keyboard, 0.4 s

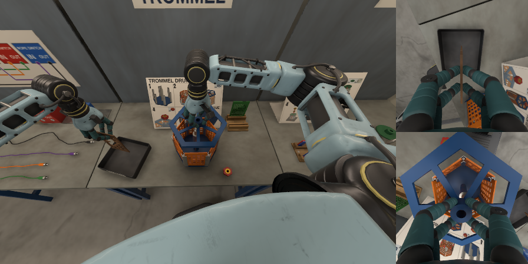R -1 413 329, 0 100 0, -86 0 -51, 12, tips 19 -15 130, 19 13 130, -19 12 130, -19 -15 130. L -379 453 290, 0 100 0, 26 0 97, 0, tips 19 6 131, 19 -8 130, -19 -8 130, -19 6 130. Base. Camera 693, 0 83 55, 100 0 0

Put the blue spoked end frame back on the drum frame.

R> a5 r1 x12 index 1 0 0
